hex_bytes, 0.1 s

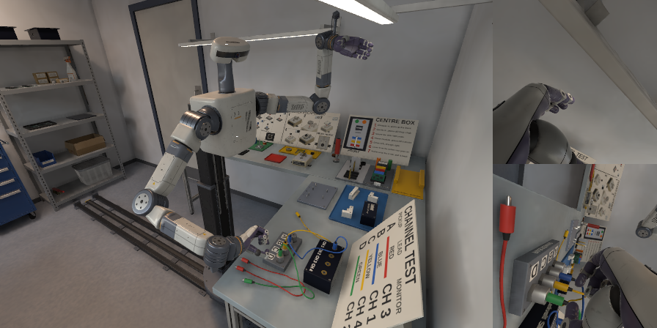R 50 631 620, 88 48 -1, 5 -7 100, 12, tips 17 28 106, 17 66 108, 6 44 74, -10 40 65, -22 40 58. L 419 0 1016, -27 14 -95, -96 -16 25, 96, tips 15 12 123, 21 -106 124, 4 -106 125, -13 -107 122, -28 -104 102. Base. Camera 722, -2 43 90, 100 6 0

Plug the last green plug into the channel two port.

8327DB78C832950855E17800800800800800800800800800800800800800800800800800800800800800000800800800800800800800800800800800800800800800800800800
